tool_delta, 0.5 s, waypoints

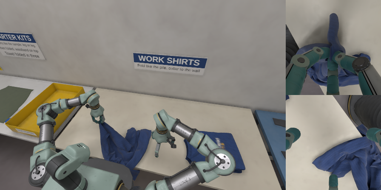R 69 785 442, 0 100 0, -100 0 -10, 114, tips 0 -65 147, 56 33 146, -56 32 147. L -344 834 673, 0 100 0, -1 0 100, 0, tips 0 4 148, 11 -6 149, -6 -5 149. Base. Camera 1045, -3 66 75, 100 4 0

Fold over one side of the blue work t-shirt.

R500500500500500500501t500500500i501500500m500500500 L566536523499500452510t500484490i478512486m520512486 B500500500
